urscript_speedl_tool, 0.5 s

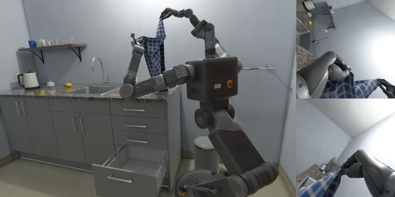R 127 -292 1564, -80 53 28, -50 -85 18, 0, tips 16 39 126, 22 52 126, 4 48 126, -12 47 122, -28 49 109. L -46 -126 1409, 55 -42 72, 79 -1 -61, 0, tips 15 -41 125, 26 -48 125, 5 -48 126, -13 -47 122, -28 -49 109. Camera 1250, -1 24 97, 100 6 0

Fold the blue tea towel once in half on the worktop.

speedl(in_tool([0.000, 0.000, 0.000, 0.00, 0.00, 0.00]), a=5) # right
rq_move(255) # right
set_thumb([0.000, 0.000, 0.000]) # right
set_index([0.000, 0.000, 0.000]) # right
set_middle([0.000, 0.000, 0.000]) # right
set_ring([0.000, 0.000, 0.000]) # right
set_little([0.000, 0.000, 0.000]) # right
speedl(in_tool([0.001, -0.001, -0.002, 0.02, 0.00, 0.01]), a=5) # left
rq_move(254) # left
set_thumb([0.000, 0.000, 0.000]) # left
set_index([0.000, 0.000, 0.000]) # left
set_middle([0.000, 0.000, 0.000]) # left
set_ring([0.000, 0.000, 0.000]) # left
set_little([0.000, 0.000, 0.000]) # left
